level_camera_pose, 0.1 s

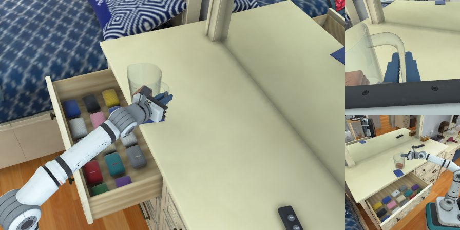R 37 864 837, 61 25 75, 78 -1 -63, 9. Camera 1310, 5 75 66, 100 -6 0
R509716459561525575578499437009

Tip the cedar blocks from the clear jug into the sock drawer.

R506716459564525573575500434000
